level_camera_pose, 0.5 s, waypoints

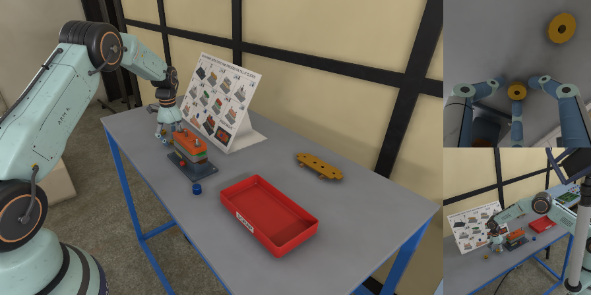R -210 552 939, 0 100 -1, 82 1 57, 43, tips 0 -30 147, 25 14 147, -26 15 146. Base. Camera 568, -2 53 85, 100 4 0
R448638485500600499582501557043t500500500i500500500m500500500 B500500500

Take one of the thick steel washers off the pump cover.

R448632485500600499582501557043
